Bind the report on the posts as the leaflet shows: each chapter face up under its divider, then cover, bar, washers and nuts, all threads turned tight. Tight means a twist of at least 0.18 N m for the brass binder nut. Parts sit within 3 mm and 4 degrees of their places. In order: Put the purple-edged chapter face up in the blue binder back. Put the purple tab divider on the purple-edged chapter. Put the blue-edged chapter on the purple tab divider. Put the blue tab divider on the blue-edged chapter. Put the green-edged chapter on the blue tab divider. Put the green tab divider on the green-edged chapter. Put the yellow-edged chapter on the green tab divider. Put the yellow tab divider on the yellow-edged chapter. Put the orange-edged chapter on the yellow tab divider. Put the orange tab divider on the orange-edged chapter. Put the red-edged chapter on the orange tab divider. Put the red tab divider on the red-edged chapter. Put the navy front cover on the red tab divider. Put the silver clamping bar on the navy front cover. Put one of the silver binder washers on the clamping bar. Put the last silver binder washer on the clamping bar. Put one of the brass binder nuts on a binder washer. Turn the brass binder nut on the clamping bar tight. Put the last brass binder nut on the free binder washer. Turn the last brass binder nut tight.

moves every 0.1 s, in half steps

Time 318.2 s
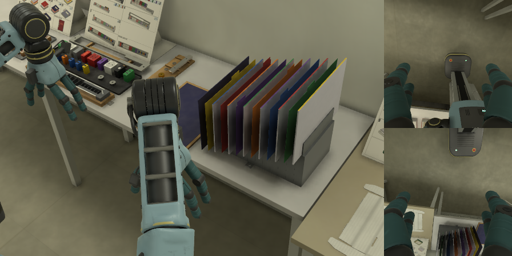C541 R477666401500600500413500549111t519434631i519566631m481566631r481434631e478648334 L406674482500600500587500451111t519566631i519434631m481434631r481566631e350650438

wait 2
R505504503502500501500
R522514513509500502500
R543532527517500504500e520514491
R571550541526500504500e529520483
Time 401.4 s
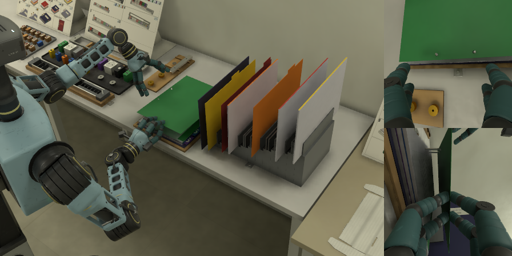C541 R451782582563489577492401492000t519496629i519507630m481506630r481496629e430771466 L445774633553584485440524424111t519566631i519434631m481434631r481566631e358746595

R501510498493500506500
R501506498490500509500
R500502498490500509500
hold
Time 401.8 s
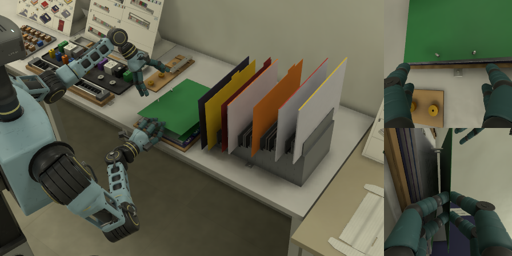C541 R451783582563495578496400497000t519497629i519507630m481506630r481496629e429771465 L445774633553584485440524424111t519566631i519434631m481434631r481566631e358746595

R500500498
hold
hold
hold
R501496498490502509500t500511495i500480489m500479488r500519489
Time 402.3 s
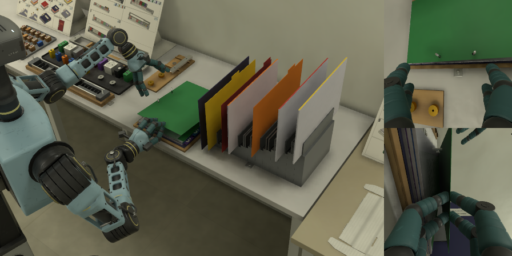C541 R451784582563496578496400498000t519496629i519507630m481506630r481496629e429771465 L445774633553584485440524424111t519566631i519434631m481434631r481566631e358746595

R501496498477502518500t500501500i500501500m500499500r500500499
R501496498469502526500t500498500i500502500m500502500r500498500
R500500500466500529500t500496500i500504500m500504500r500496500
R500502500466500529500m500503499
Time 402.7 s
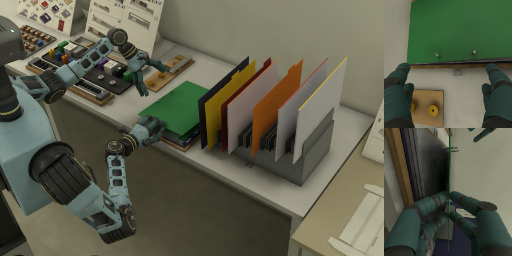C541 R451784582563518576510402515001t519493630i519510630m481510631r481492630e427772464 L445774633553584485440524424111t519566631i519434631m481434631r481566631e358746595

R497506497467500526500e501496514
R481506482476500520500i500500499
R470504462486500510500i500499500
R489494443489498496500
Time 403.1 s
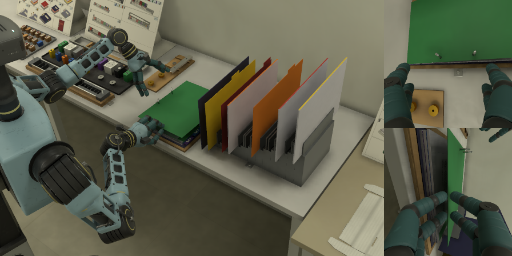C541 R449785578560534573520406527003t519492630i519511630m481511630r481491630e426772463 L445774633553584485440524424111t519566631i519434631m481434631r481566631e358746595

R525480430488496482500
R559466420485494471500t500498500i500501500m500501500r500499500e558492431
R583456415484494465500t500497501r500497501e572482423
R602450408480494459500t500496501i500502501e585468416
